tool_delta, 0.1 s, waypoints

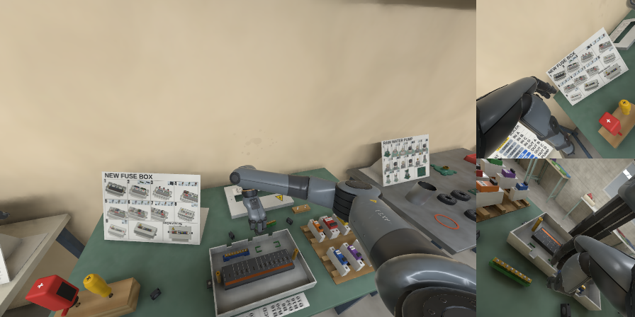R 77 602 391, -4 100 -1, 32 0 -95, 25, tips 17 26 123, 25 67 124, 6 68 125, -13 40 67. L -545 305 165, 0 100 0, -1 0 -100, 96, tips 17 13 122, 29 -106 123, 6 -107 125, -18 -107 121. Base. Head -14 34. Camera 1528, 0 56 83, 100 0 0

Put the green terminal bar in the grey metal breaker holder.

R554478507500500498499t500500500i500500500m500500500r500500500 L500499500500500500500t500500500i500500500m500500500r500500500 B500500500 E499496
